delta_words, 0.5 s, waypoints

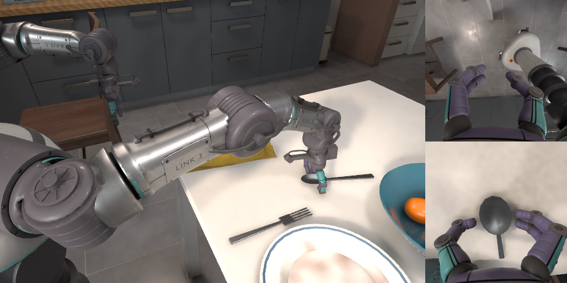R 231 470 490, 15 99 4, -7 -3 100, 46, tips 0 -29 84, 8 28 85, -8 28 86. L -239 353 598, 0 100 0, 22 0 -98, 26, tips 0 19 96, 8 -18 96, -8 -19 96. Camera 1220, -1 58 81, 100 2 0

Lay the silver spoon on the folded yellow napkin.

R down 1 close 14t500507500i500493500m500492499 L right 0 open 1t500500500i500500500m500500500
